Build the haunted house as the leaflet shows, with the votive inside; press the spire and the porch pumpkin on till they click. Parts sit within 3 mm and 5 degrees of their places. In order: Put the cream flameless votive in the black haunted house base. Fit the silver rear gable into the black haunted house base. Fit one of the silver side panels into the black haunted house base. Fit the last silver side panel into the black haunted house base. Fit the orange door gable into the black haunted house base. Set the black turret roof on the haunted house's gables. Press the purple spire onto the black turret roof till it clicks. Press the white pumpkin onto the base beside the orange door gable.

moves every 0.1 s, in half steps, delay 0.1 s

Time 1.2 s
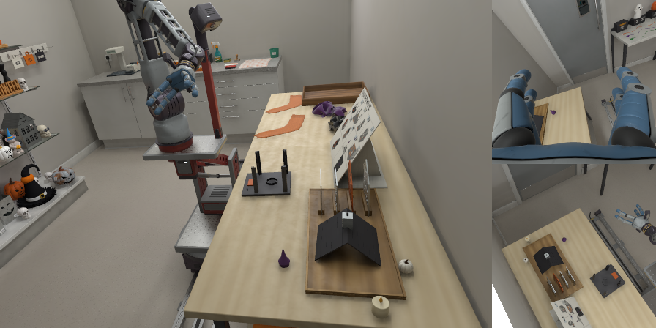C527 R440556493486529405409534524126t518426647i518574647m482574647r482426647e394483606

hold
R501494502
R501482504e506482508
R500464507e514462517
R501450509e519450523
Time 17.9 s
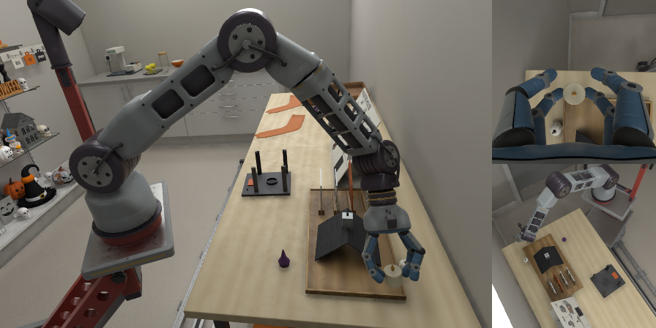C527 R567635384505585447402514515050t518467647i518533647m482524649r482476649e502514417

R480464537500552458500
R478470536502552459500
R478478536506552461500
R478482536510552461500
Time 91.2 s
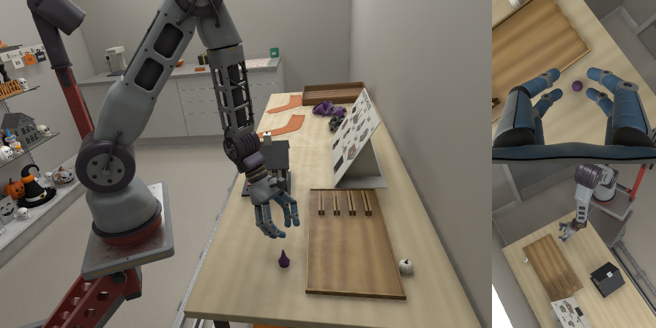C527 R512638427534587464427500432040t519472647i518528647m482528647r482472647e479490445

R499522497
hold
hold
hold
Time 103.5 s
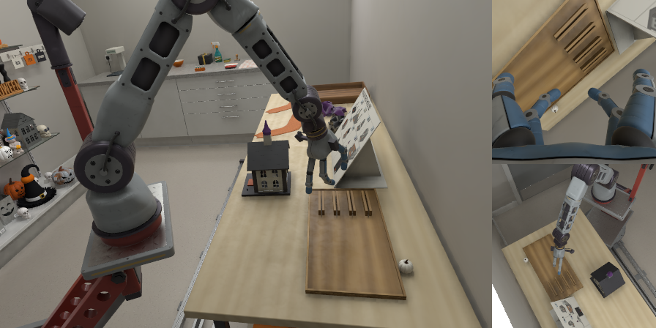C527 R554621464530594516566467568126t518406636i518593637m482531647r482469647e478488439

R561548398476468499500
R562548397476468499500
R563548397477468502500t500500501
R563550397479468503500
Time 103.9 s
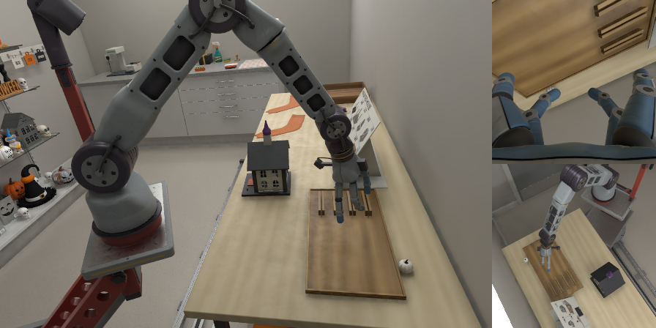C527 R566631443529596506548480586126t518407636i518593637m482531647r482469647e490498431

R563550399478468505500t500499500
R559550402479470506500
R548560419485474504500
R535566442489482504500
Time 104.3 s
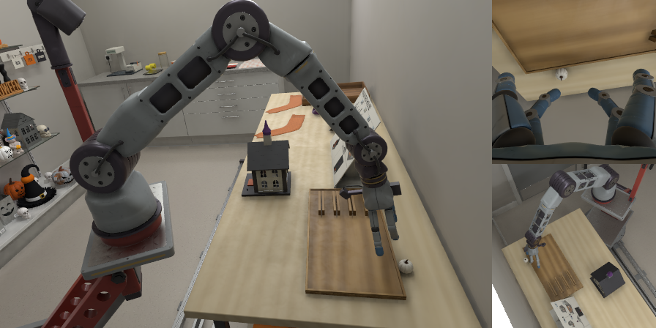C527 R579641422525597498526495596126t518406636i518593637m482531647r482469647e501511422

R519556469495490502500
R507538490
R499518497
hold
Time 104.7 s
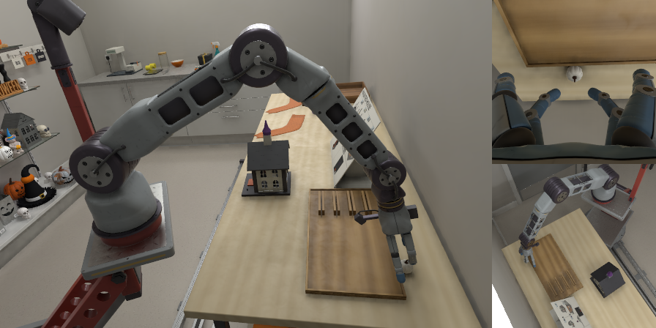C527 R584653414523597496518500598126t518406636i518593637m482531647r482469647e507522417

hold
hold
hold
R500502504500508500500
R501508507500516500500
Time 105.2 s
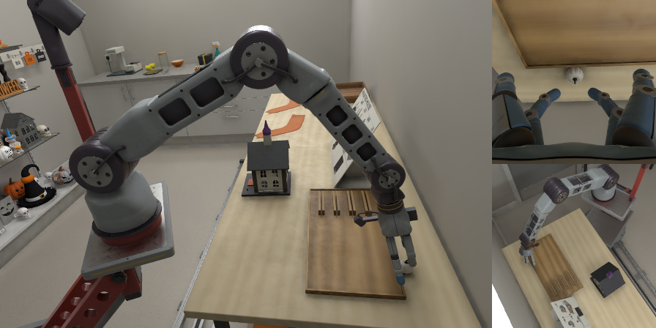C527 R584653414523597496518500598126t518406636i518593637m482531647r482469647e507522417

R504516511500530500500
R505524513498540499500
R503536512498536499500
R501544507500522500500
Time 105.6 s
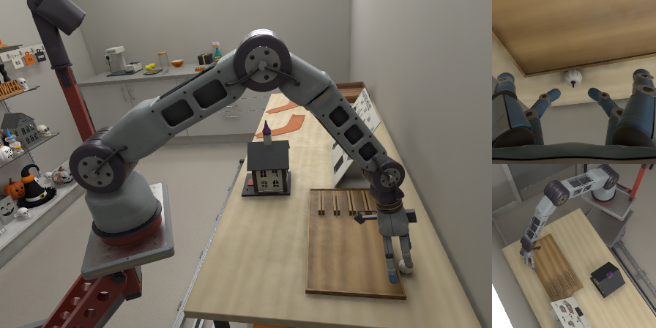C527 R585656415522597491537500593126t518406636i518593637m482531647r482469647e508525420

R499538502
R500524500500502500500
hold
R500504500
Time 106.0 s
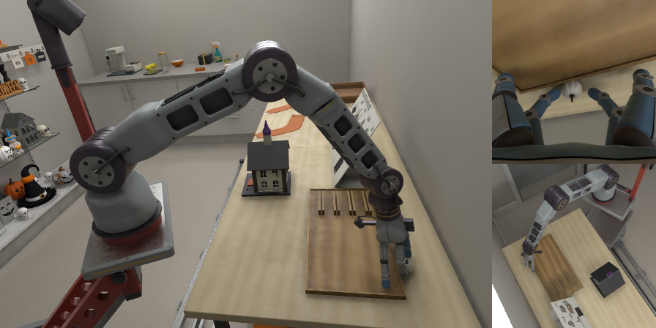C527 R585664416521597489546500589126t518406636i518593637m482531647r482469647e511530422

hold
hold
Rm500492500r500509500
Rm500491501r500509501
Rm500491501r500509501
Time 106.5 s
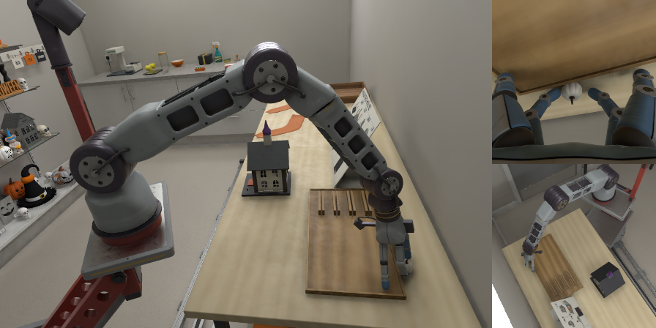C527 R585664416521597489546500589126t518406636i518593637m482530647r482470647e511531422

Rm500490500r500510500
Rm500489499r500511499
Rm500488498r500512498
hold
hold
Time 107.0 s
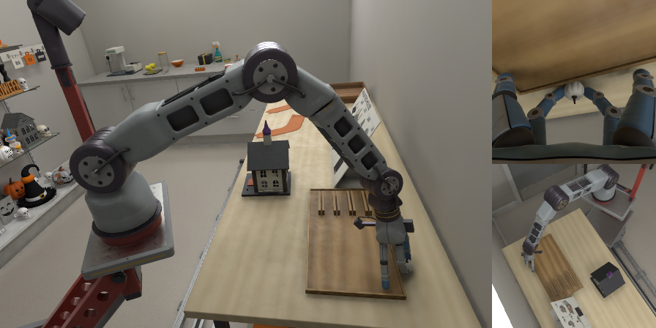C527 R585664416521597489545500589126t518405636i518593637m482523649r482477649e511531422

Rt500499499
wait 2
R500492500
R502482501
R502464501
R500456500
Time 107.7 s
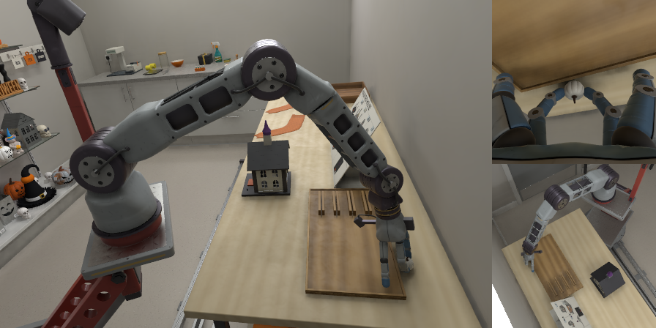C527 R585662416521597489545500589126t518405635i518593637m482523649r482477649e510529422

R500460500
R501474498
R500488500
R500494500
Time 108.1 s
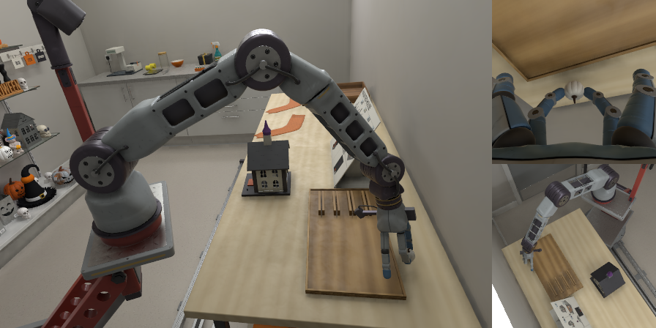C527 R585655416521597489545500589126t518405635i518593637m482523649r482477649e508524422

hold
hold
hold
R496482503
R488464507
